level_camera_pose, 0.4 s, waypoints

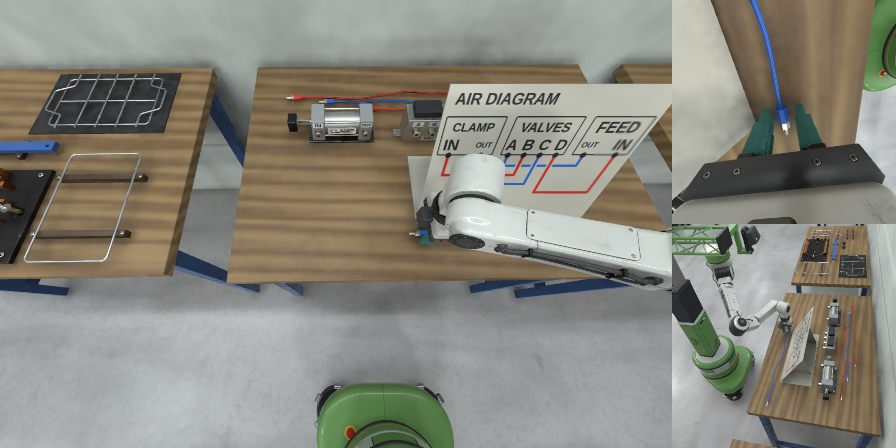R 217 554 193, 0 100 0, 0 0 -100, 32. Base. Head 0 69. Camera 1437, 0 93 36, 100 0 0
R554639298500600500500500400032 B500500500 E500500

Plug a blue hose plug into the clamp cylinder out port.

R554641298500600500500500400032
